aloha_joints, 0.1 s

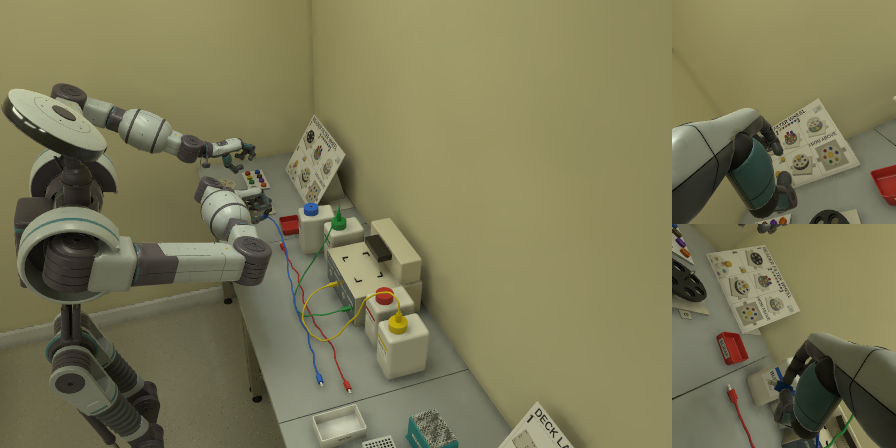R joints 79 -7 -93 93 7 -97 62, 603 333 168, 47 -28 -84, 83 45 32, 1, tips 24 42 132, 27 71 136, 9 56 78. L joints 52 100 -66 116 -9 -32 107, 601 630 243, 53 15 -83, -81 -21 -55, 16, tips 24 -33 133, 26 -84 135, 9 -54 93. Torso joints 549. Base. Camera 250 -1488 1394, 27 78 -56, 95 -33 0
[0.910, 1.746, -1.159, 2.029, -0.157, -0.558, 1.874, 0.14, 0.024, -0.033, 0.133, 0.026, -0.084, 0.135, 0.009, -0.054, 0.093, 1.387, -0.127, -1.627, 1.617, 0.121, -1.691, 1.087, 0.00, 0.024, 0.042, 0.132, 0.027, 0.071, 0.136, 0.009, 0.056, 0.078, 0.549, 0.000, 0.000, 0.000]

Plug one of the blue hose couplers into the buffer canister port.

[0.909, 1.746, -1.159, 2.029, -0.156, -0.558, 1.873, 0.14, 0.024, -0.033, 0.134, 0.026, -0.084, 0.135, 0.009, -0.054, 0.093, 1.399, -0.125, -1.624, 1.646, 0.050, -1.694, 0.932, 0.00, 0.028, 0.060, 0.123, 0.030, 0.055, 0.125, 0.009, 0.056, 0.078, 0.549, 0.000, 0.000, 0.000]
